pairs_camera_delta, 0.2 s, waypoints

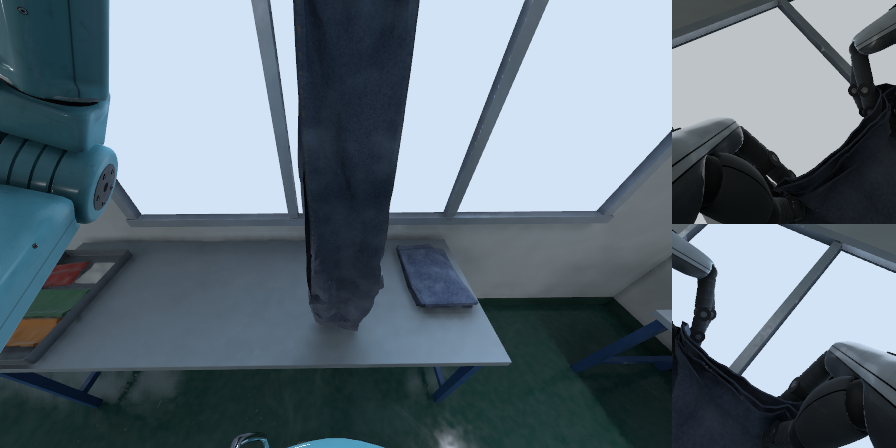R 90 -324 282, -37 12 92, -26 -97 2, 0, tips 13 37 126, 21 50 125, 5 52 126. L -45 -323 281, 36 12 92, -26 97 -2, 0, tips 14 -39 124, 23 -52 126, 3 -48 124. Base. Head 0 40. Camera 959, 0 -77 -64

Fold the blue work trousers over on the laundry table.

R: position x=+0 y=+48 z=-61 rotation rx=-0.4 ry=-0.1 rz=-0.4 thumb thumb_x=+6 thumb_y=+35 thumb_z=-16 index index_x=-3 index_y=-21 index_z=-10 middle middle_x=+0 middle_y=-12 middle_z=-6 | L: position x=-1 y=+48 z=-61 rotation rx=-0.2 ry=+0.0 rz=+0.2 thumb thumb_x=+4 thumb_y=-29 thumb_z=-13 index index_x=-4 index_y=+22 index_z=-11 middle middle_x=+2 middle_y=+7 middle_z=-4 | base forward=+0 left=+0 turn_left=+0.0 | head pan=+0.6 tilt=+0.0
